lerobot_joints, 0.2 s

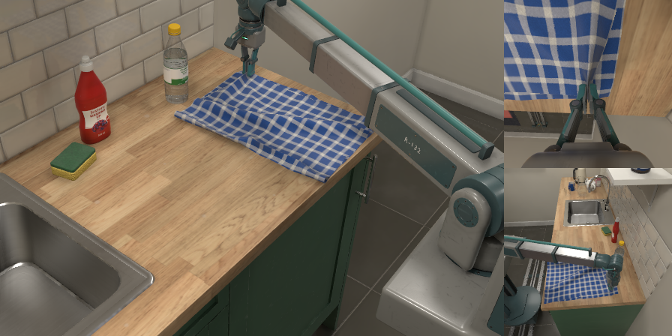R joints 20 94 192 193 0 -94 -116, 843 -285 205, 0 0 -100, 100 10 0, 2. Torso joints 625. Base. Camera -102 983 1124, 46 -63 -63, -79 -61 4
{"j1.pos": 19.8, "j2.pos": 93.9, "j3.pos": 191.6, "j4.pos": 193.2, "j5.pos": 0.1, "j6.pos": -93.8, "j7.pos": -115.5, "grip.pos": 2, "t1.pos": 625.3, "forward.pos": 0.0, "left.pos": 0.0, "turn_left.pos": 0.0}

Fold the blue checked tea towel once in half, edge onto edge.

{"j1.pos": 20.8, "j2.pos": 93.1, "j3.pos": 196.4, "j4.pos": 198.0, "j5.pos": -0.4, "j6.pos": -92.9, "j7.pos": -114.7, "grip.pos": 0, "t1.pos": 625.3, "forward.pos": 0.0, "left.pos": 0.2, "turn_left.pos": 0.0}
